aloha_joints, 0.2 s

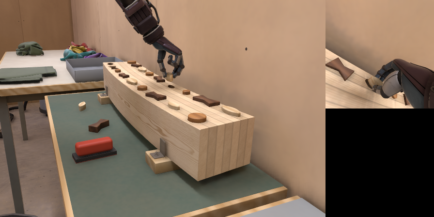R joints 44 93 -84 90 42 -33 84, 353 -580 947, -1 1 -100, 66 -75 -1, 13, tips 12 26 104, 20 52 105, 4 52 105, -9 36 47, -18 35 42. Torso joints 790. Base. Camera -438 -1009 1126, 83 47 -31, 50 -87 1
[0.767, 1.620, -1.460, 1.570, 0.740, -0.578, 1.458, 0.16, 0.012, 0.026, 0.104, 0.020, 0.052, 0.105, 0.004, 0.052, 0.105, -0.009, 0.036, 0.047, -0.018, 0.035, 0.042, 0.790, 0.000, 0.000, 0.000]

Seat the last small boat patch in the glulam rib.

[0.757, 1.578, -1.469, 1.503, 0.729, -0.543, 1.454, 0.00, 0.014, 0.051, 0.094, 0.018, 0.040, 0.100, 0.005, 0.040, 0.099, -0.008, 0.035, 0.047, -0.018, 0.035, 0.042, 0.790, 0.000, 0.000, 0.000]
